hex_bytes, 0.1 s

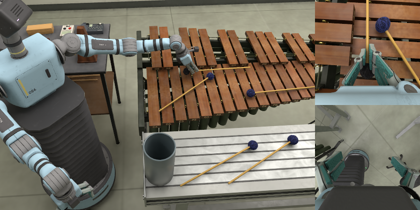R -305 972 327, 0 100 0, -66 0 -75, 120. L 206 1014 1115, 50 86 7, 13 0 -99, 7. Camera 1938, 0 77 64, 100 0 0

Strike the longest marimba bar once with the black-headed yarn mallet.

8008008008008008000008498267667BD7FE83DFF7
